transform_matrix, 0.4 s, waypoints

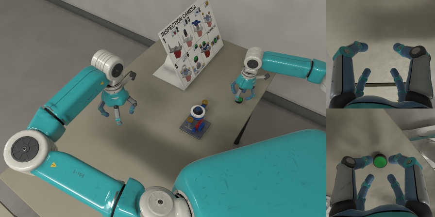R 512 -251 44, 0 0 -100, -58 82 0, 46, tips 0 -29 123, 29 0 123, 0 30 123, -29 0 123. L 433 299 219, 0 0 -100, -15 -99 0, 67, tips 0 40 123, 40 0 123, 0 -41 124, -40 0 123. Camera -109 305 897, 60 -18 -78, -29 -96 0
right matrix: -0.817 -0.577 0.005 0.512 -0.577 0.817 -0.001 -0.251 -0.003 -0.004 -1.000 0.044; gripper: 0.046; thumb: 0.000 -0.029 0.123; index: 0.029 0.000 0.123; middle: 0.000 0.030 0.123; ring: -0.029 0.000 0.123
left matrix: 0.989 -0.147 0.000 0.433 -0.147 -0.989 0.000 0.299 0.000 0.000 -1.000 0.219; gripper: 0.067; thumb: 0.000 0.040 0.123; index: 0.040 0.000 0.123; middle: 0.000 -0.041 0.124; ring: -0.040 0.000 0.123

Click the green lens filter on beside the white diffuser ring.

right matrix: -0.817 -0.577 0.005 0.514 -0.577 0.817 -0.001 -0.252 -0.004 -0.004 -1.000 0.024; gripper: 0.031; thumb: 0.000 -0.021 0.121; index: 0.016 0.000 0.119; middle: 0.000 0.018 0.119; ring: -0.018 0.000 0.119
left matrix: 0.989 -0.147 0.001 0.433 -0.147 -0.989 0.000 0.298 0.001 0.000 -1.000 0.219; gripper: 0.068; index: 0.041 0.000 0.124
